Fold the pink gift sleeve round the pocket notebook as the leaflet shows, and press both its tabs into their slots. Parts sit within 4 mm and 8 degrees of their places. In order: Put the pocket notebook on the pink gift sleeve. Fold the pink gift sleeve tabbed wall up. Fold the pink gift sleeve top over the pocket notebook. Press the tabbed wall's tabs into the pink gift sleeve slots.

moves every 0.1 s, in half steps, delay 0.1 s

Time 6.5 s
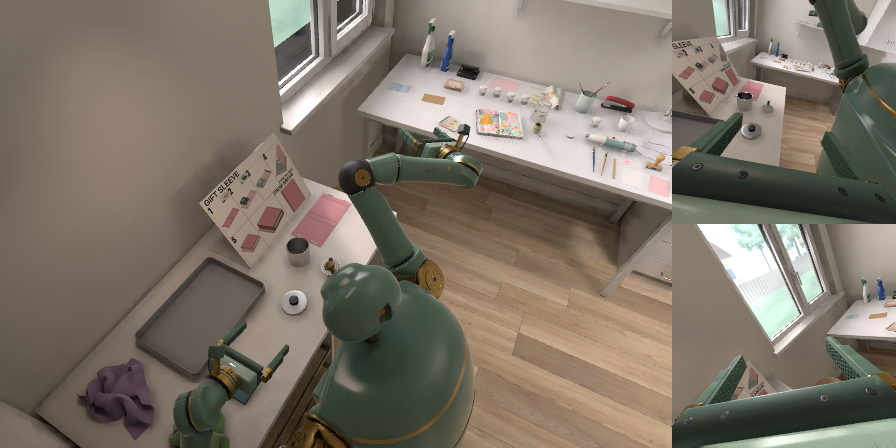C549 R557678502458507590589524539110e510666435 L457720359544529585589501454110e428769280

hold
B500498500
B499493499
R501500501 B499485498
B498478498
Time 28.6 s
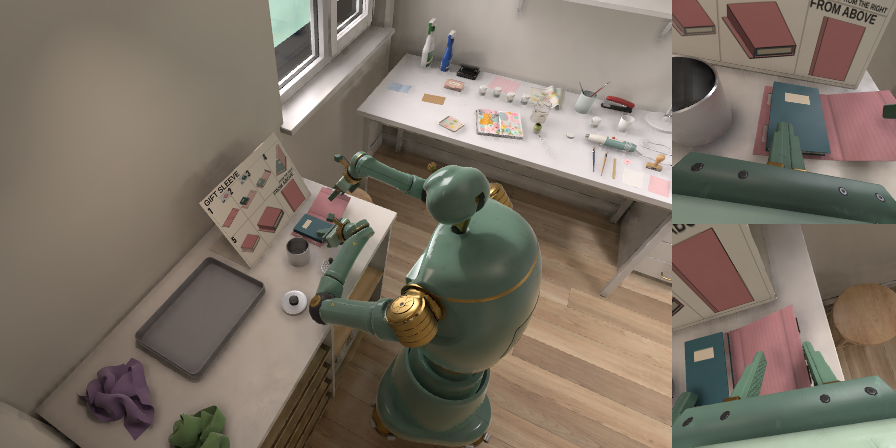C549 R492781537451586514546513588051e584765526 L478788493432557545555500584000e489767403

R485466475e483492495
R489484485493500502500e490496496
R500506506492500503500
R509528522493500505500 L500526500
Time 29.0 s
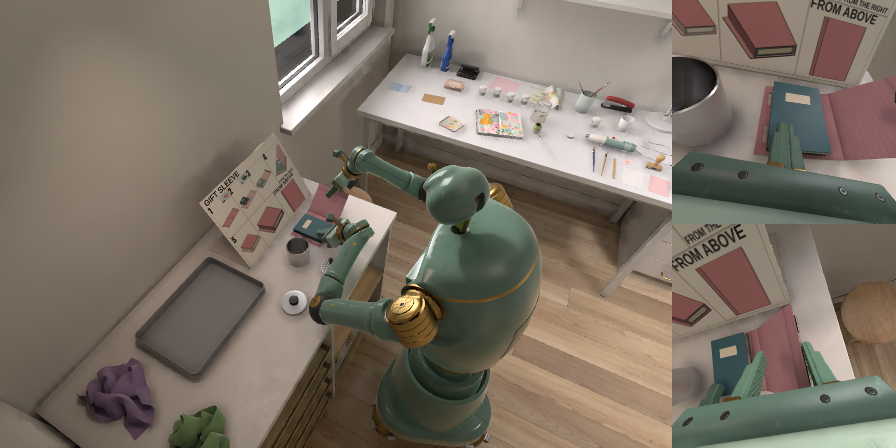C549 R491777534449585509546518587050e582765525 L478788493432558545555500584000e489767402

R514552532494500503500
R512564531
R508562521504500498500
R503550508508500497500
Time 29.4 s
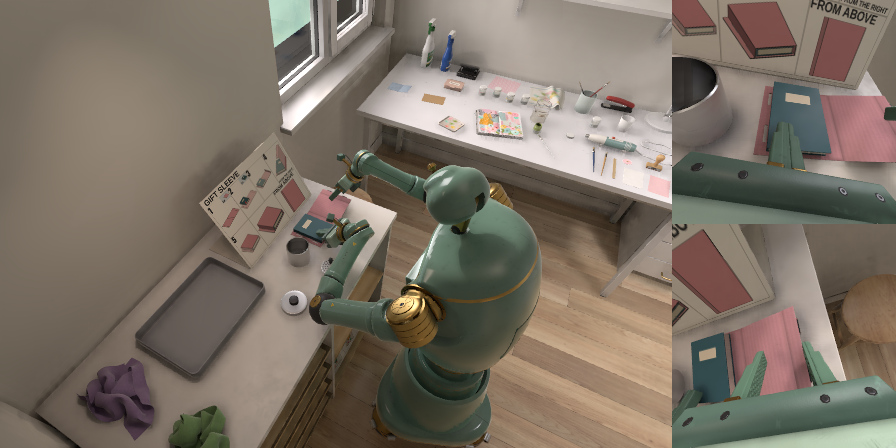C549 R494789540448585508546519587050e588769524 L478788493431557545555500584000e489767402

R500530503
hold
hold
hold
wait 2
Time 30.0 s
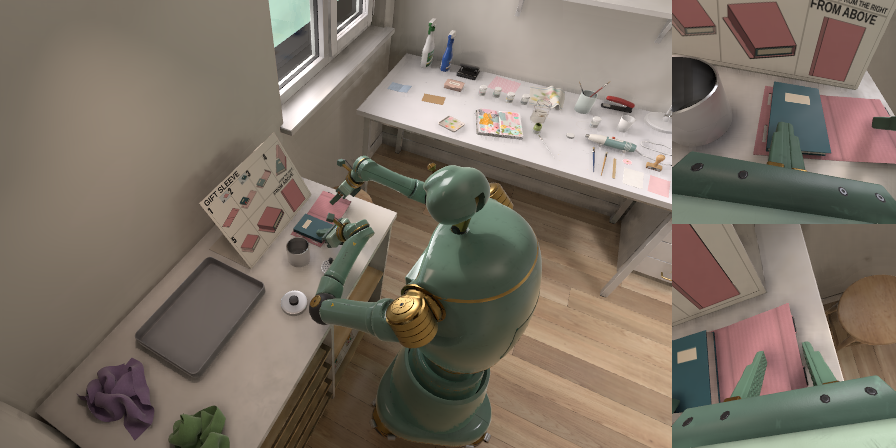C549 R494792540449585510546517587050e589771524 L478788493431557545555500584000e489767403

R496502502
R494504503
hold
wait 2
R497504497
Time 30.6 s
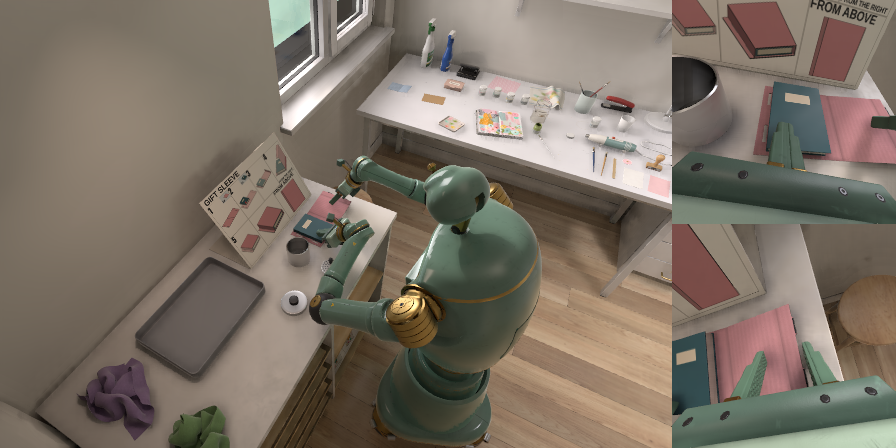C549 R493792541449585510546517587050e589771524 L478788493431557545555500584000e489767403

R497506494
R495506490500500497500 L500528500
R494504492503500497500
R494504495510500495500
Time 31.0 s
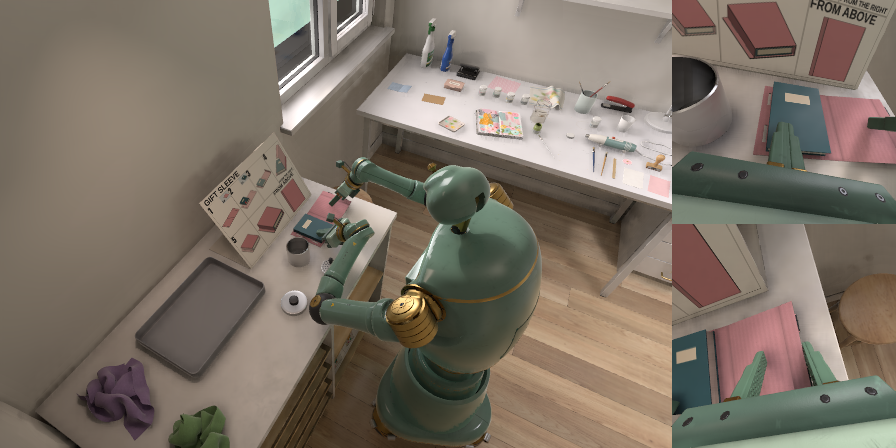C549 R493793539450586511546516587050e588771523 L478788493431557545555500584000e489767403

R496504496515500492500
R494504495518500489500
R494506495521500489500
R494506492521498489500
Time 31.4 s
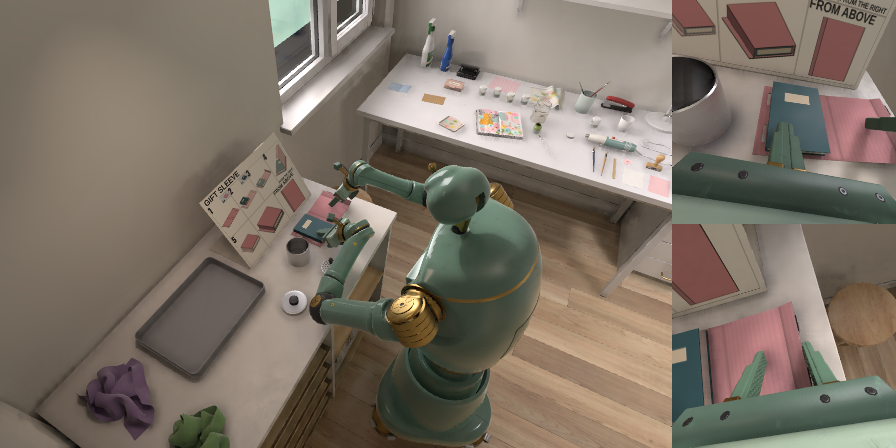C549 R493793539456587523547500588050e585770522 L479788493431557545555500584000e489767403

R491506489519498488500e478504485
R489504485518498489500
R489502482518498489500
R485500478517498491500
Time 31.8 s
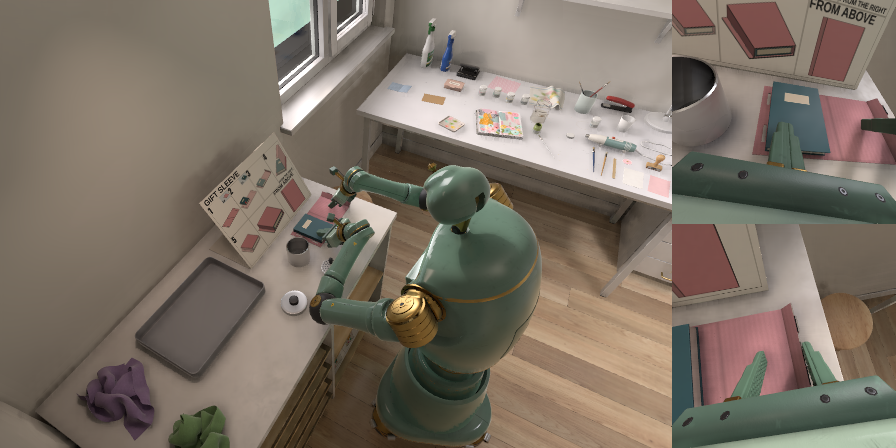C549 R492793538462585536546484587050e581770520 L479788493431557545555500584000e489767403

R485502475511500494500
R485504478
R490506485
R491506486497498500500
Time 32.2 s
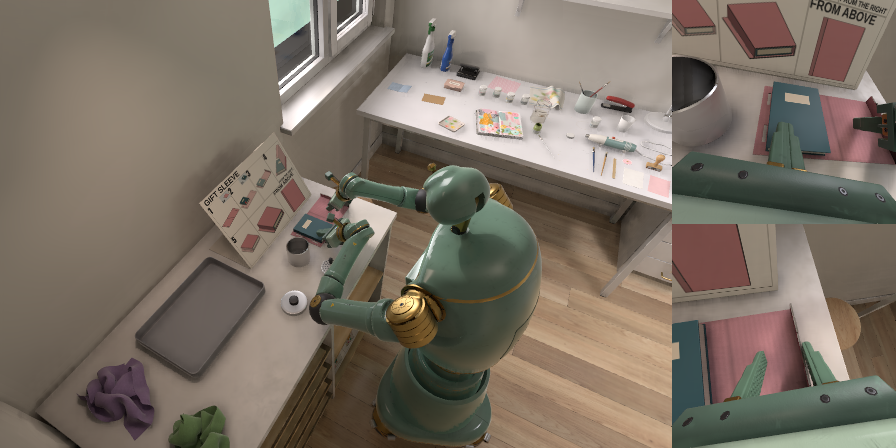C549 R491792534465584541546477586050e578770518 L479788493431557545555500584000e489767403

R491506486494498500500
L500530497
R494504495
R506496517494498503500
